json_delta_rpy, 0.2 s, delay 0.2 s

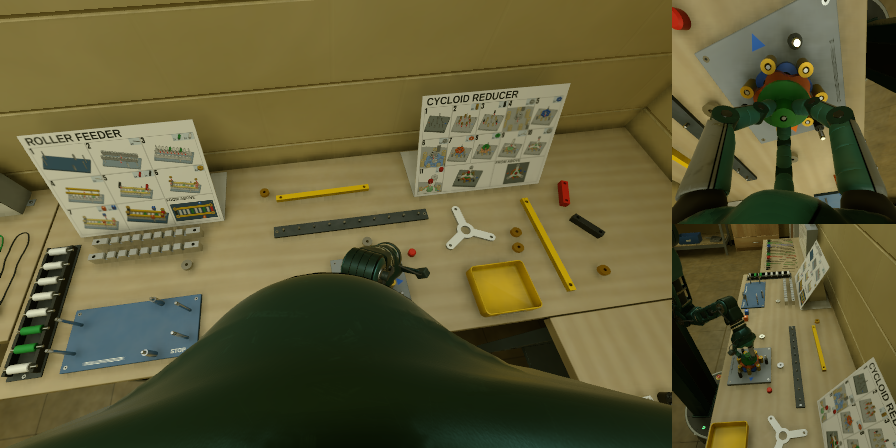R 313 -118 78, 0 0 -100, -67 74 0, 21, tips 0 -19 152, 17 10 152, -16 9 152. Base. Camera 95 -5 792, 48 -4 -88, -8 -100 0

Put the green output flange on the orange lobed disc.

{"arm": {"position": {"x": 0.1, "y": -0.1, "z": -3.0}, "grip": 0.04}}
